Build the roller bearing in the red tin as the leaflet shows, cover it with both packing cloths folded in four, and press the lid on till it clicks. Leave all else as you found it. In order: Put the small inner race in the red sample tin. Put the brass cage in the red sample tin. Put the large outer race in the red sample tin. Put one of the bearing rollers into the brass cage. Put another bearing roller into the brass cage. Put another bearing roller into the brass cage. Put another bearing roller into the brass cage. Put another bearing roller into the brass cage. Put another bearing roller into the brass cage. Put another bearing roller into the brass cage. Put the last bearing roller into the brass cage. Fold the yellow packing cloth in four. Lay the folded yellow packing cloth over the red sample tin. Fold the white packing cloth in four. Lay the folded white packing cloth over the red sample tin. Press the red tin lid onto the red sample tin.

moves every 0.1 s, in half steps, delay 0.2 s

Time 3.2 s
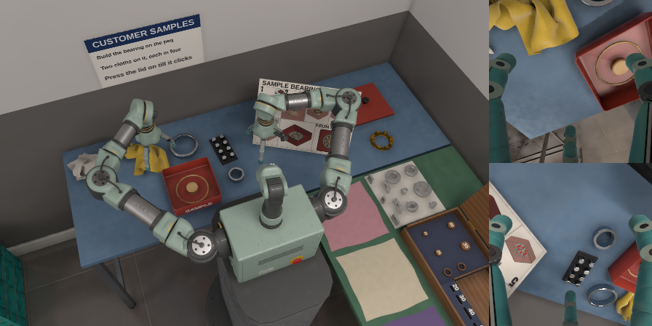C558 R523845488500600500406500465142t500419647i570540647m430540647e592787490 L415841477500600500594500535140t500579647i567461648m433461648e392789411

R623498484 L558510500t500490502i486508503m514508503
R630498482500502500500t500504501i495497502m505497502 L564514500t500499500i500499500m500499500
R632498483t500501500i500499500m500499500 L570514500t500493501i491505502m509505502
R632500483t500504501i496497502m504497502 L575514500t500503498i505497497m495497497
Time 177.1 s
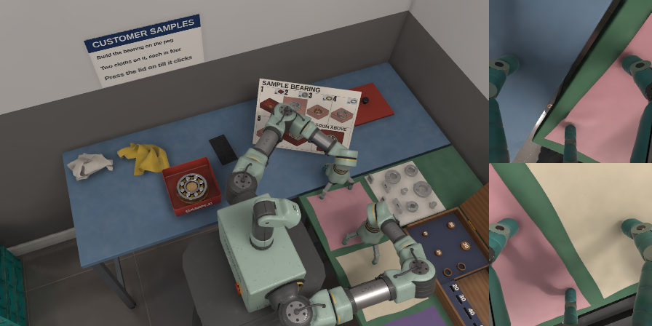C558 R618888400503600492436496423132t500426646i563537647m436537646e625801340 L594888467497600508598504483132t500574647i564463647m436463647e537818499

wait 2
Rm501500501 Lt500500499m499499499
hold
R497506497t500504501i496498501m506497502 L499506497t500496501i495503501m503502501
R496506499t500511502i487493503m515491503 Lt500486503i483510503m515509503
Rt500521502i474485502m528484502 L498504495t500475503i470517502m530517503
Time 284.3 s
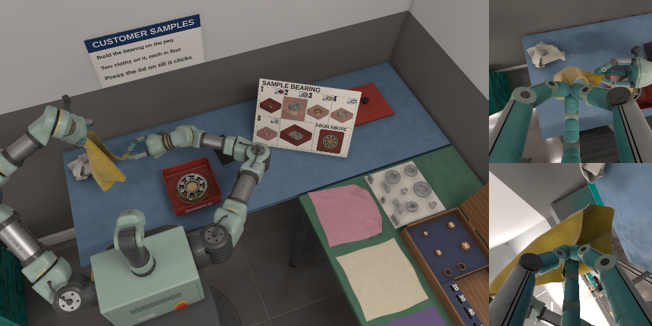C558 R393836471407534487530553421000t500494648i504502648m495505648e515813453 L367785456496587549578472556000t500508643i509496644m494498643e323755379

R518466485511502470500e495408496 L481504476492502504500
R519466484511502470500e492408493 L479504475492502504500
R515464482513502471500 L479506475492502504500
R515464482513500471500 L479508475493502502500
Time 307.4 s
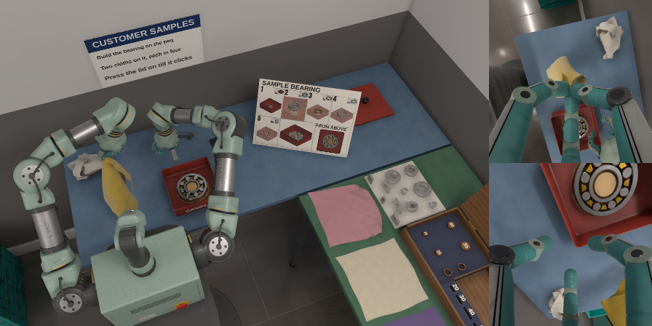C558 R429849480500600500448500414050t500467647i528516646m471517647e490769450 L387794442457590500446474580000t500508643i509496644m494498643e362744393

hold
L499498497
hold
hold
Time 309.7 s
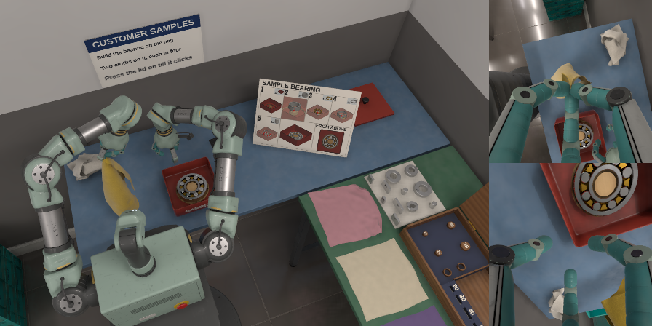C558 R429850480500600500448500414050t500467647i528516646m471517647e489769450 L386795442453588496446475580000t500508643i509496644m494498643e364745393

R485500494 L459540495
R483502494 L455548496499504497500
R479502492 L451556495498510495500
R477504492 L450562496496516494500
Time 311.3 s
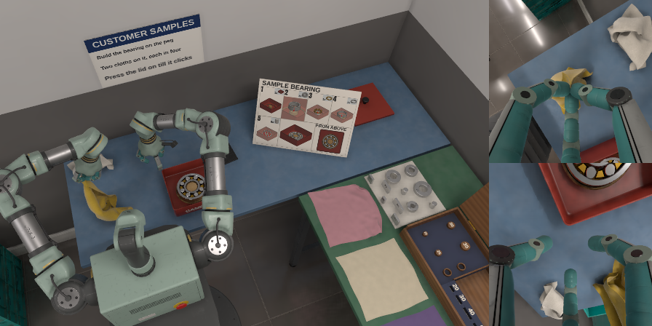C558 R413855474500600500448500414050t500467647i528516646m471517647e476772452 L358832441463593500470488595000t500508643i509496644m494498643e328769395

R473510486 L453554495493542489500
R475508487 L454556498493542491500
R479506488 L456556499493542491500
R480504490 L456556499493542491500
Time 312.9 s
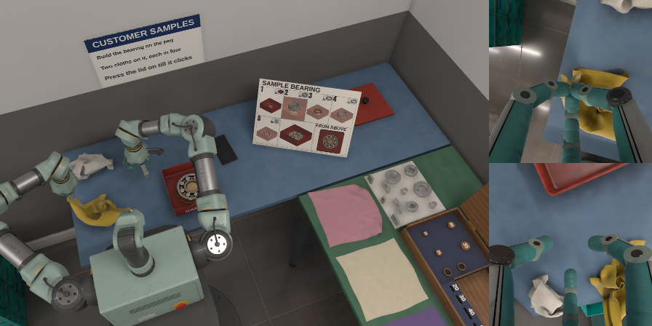C558 R401859469500600500448500414050t500467647i528516646m471517647e465775452 L334862441485599507542500591000t500508643i509496644m494499643e304790380

hold
hold
L505496498
L507496498
R505498498
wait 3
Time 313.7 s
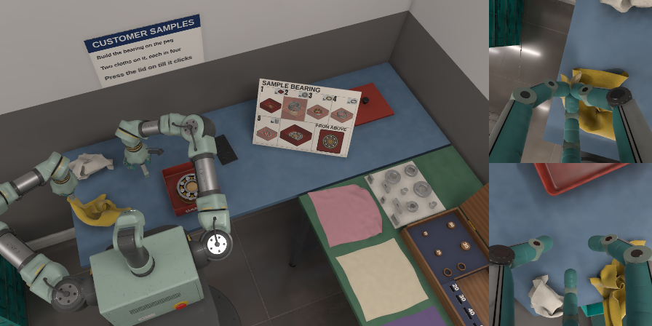C558 R401860469500600500448500414050t500467647i528516646m471517647e465775452 L334862441485599507542500591000t500508643i509496644m494499643e304790380

hold
R497498497500496500500t500499500i501501500m499500500 L501498496
R489500496500494500500t500498500i503501500m498501500 L500498496
R477502494500488500500t500498500 L497500490
R467504490500482500500t500496500i503502500m497502500 L495502485498500499500
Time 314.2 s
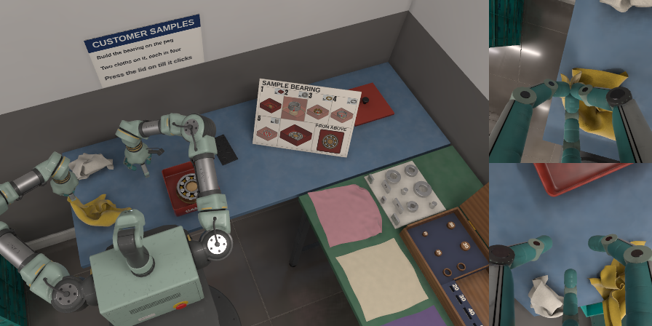C558 R401860469500600500450500414052t500466647i529517647m470517647e465775452 L334862441485599507542500591000t500508643i509496644m494499643e304790380

R455508488500474500500i503502500m497502500 L493504478
R446510484500468500500t500497500i503502500m497502500 L493506474499500497500
R434512482500464500500t500496500i504502500m496502500 L490506471499500497500
R429510480500460500500i503502500 L489508466500500496500
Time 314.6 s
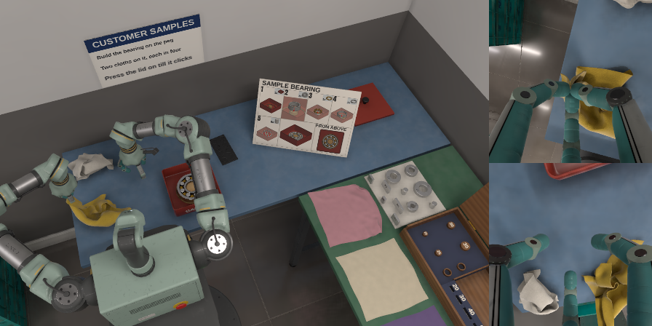C558 R395861468501600500459500409059t500462647i532519647m468519647e460777452 L333863439485599506542500591000t500508643i509496644m494499643e303791378

R424512480500458500500t500495500i504503500m495503500 L487508461497500497500
R426514481500456500500i503502500m497502500 L484510456498500495500
R430516481499456502500t500494500i505503500m495503500 L483510453498500495500
R436518483501458503500t500497500m497502500 L485512454498500495500
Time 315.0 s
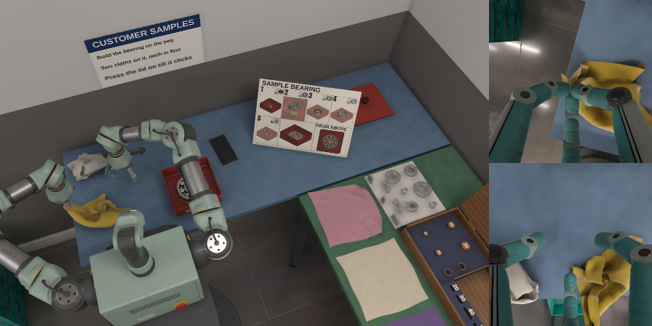C558 R383863465501600500481500402068t500458647i536521647m463521647e449780450 L331865433487599506542500591000t500508643i509496644m494499643e300792374

R437524481501458503500t500495500i505503500m495503500 L486512457
R432532481502458501500 L489510460497500497500
R431540479500460500500t500495500i504502500m496502500 L489508466
R433544479500462500500i503502500m497502500 L490506469497500497500
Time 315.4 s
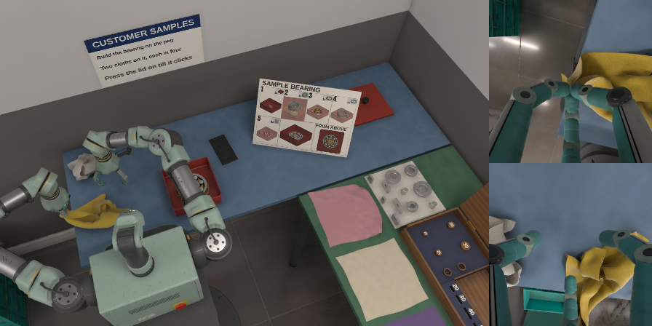C558 R370868462501600500509500400081t500452647i542524647m458524647e435787445 L328868425490599504542500591000t500508643i509496644m494499643e295794365

R444544479499468502500t500497500i503502500m497502500 L492504476499500497500
R458538482501474503500t500498500 L495502479
R473528486501482503500 L497500486
R485516490502486501500 L498500489
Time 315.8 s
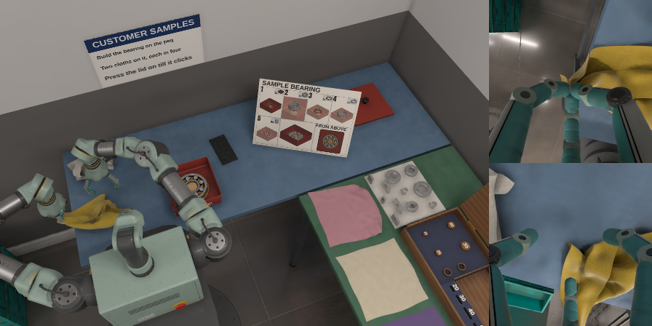C558 R359875459501600499529499404088t500448647i545526647m455526647e424796440 L326869420492600503542500591000t500508643i509496644m494499643e294796361

R493508495
hold
hold
hold
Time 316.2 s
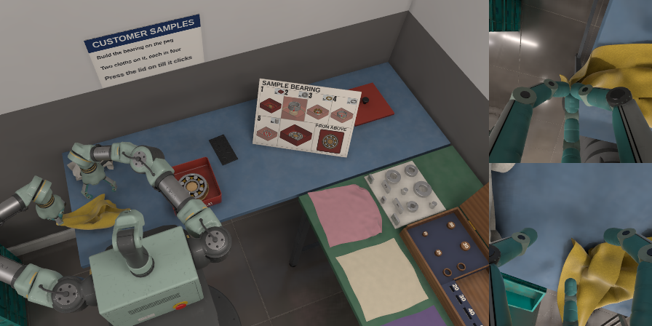C558 R356878458501600500535500406089t500447647i545526647m455526647e422799438 L326869419492600503542500591000t500508643i509496644m494499643e293796359

R505502498
R506506496
R506516496
R507524494
R508530495
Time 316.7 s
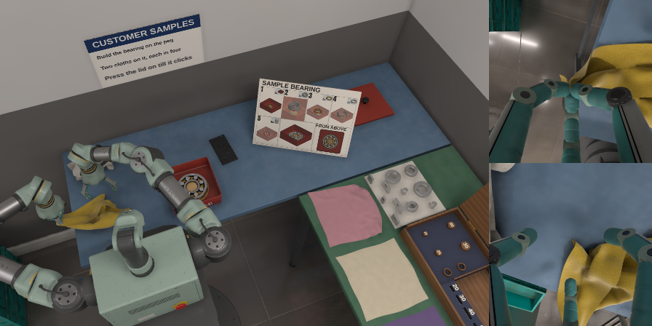C558 R356879458501600500535500406089t500447647i545526647m455526647e422799438 L326869419492600503542500591000t500508643i509496644m494499643e293796360

R508530495
R508524496
R506518496
hold
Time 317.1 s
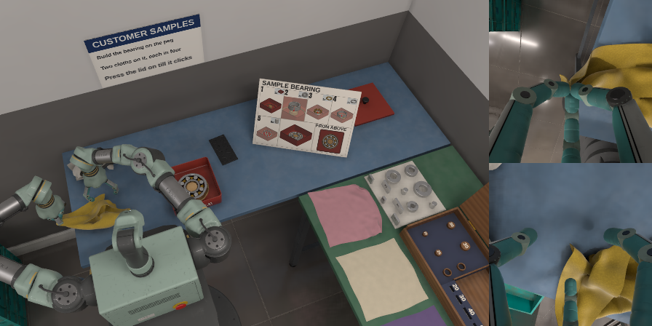C558 R357883457501600500534500406089t500447647i545526647m455526647e422802439 L326870419492600503542500591000t500508643i509496644m494499643e293796360

hold
R503498499
hold
hold
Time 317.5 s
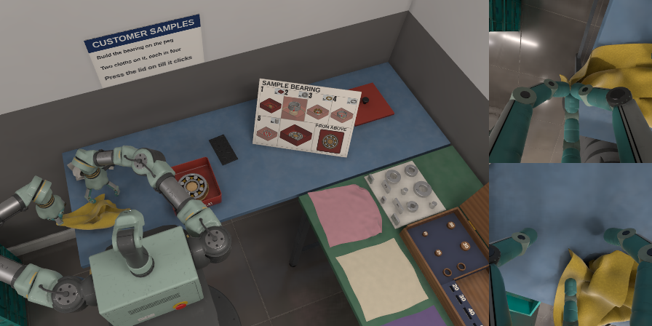C558 R357886457501600500534500406089t500447647i545526647m455526647e422804439 L326869419492600503542500591000t500508643i509496644m494499643e293796360

hold
R505498498
R505502498
R505504498
R503506497
R503506497
R503506497
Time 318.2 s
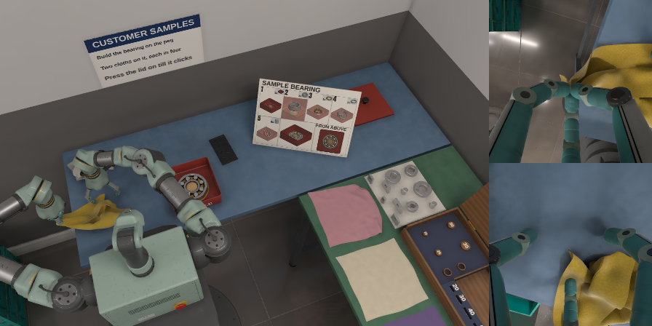C558 R358887457501600500534500406089t500447647i545526647m455526647e422804439 L326869419492600503542500591000t500508643i509496644m494499643e293796360

R503508497
R503508497
R503508497
R505496498m499500500
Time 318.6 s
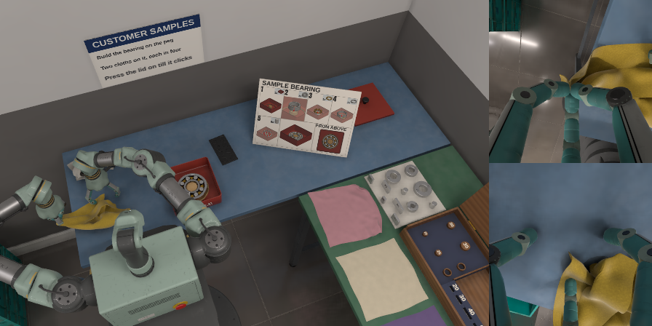C558 R357888457501600500534500406089t500447647i545526647m455527647e422805439 L326869419492600503542500591000t500508643i509496644m494499643e293796360

hold
hold
R503496499
hold
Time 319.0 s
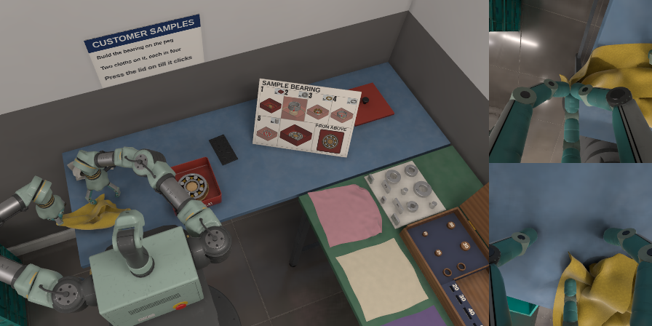C558 R357888457501600500534500406089t500447647i545526647m454526646e422805439 L326870419492600503542500591000t500508643i509496644m494499643e293796360

hold
R503498497
R503500497
R503504497
R504504500
R503506499
R502504501
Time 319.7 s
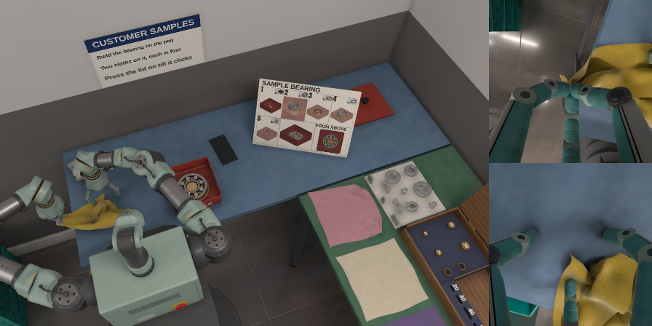C558 R357888457501600500534500406089t500447647i545526647m455526646e422805439 L326869419492600503542500591000t500508643i509496644m494499643e293796360

R497502501t500501500i499499500m501499501
R492502504m501499501
R489502507t500502500i497498500m503497501
R486502508t500507500i492495500m508494500
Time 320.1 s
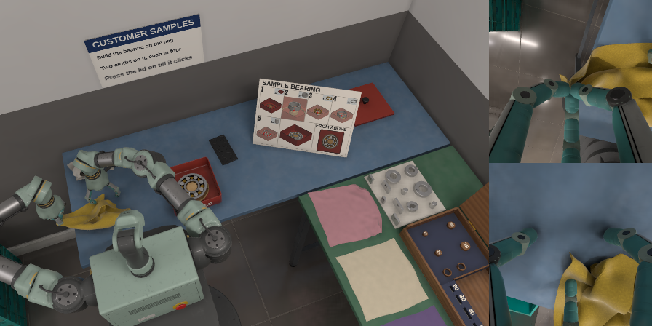C558 R357888457500600500534500406089t500447647i545527647m455527646e421806439 L326869419492600503542500591000t500508643i509496644m494499643e293796360

R484502509t500503500i498499500m501497500
R484502509t500505500i494496500m506495500
R484502509t500499500i501501500m498499501
R482502508t500499500i501501500
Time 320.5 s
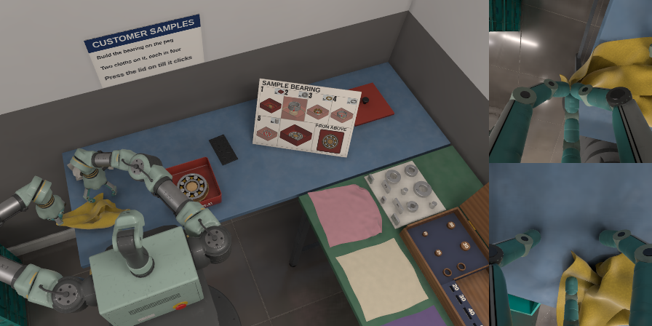C558 R354888459500600499534499406078t500452647i541524647m460525646e417809435 L326869419492600503542500591000t500508643i509496644m494499643e293796360

R487504506t500500499i501501500m497499501
R492502504t500501500m497498501
hold
Rm497498501
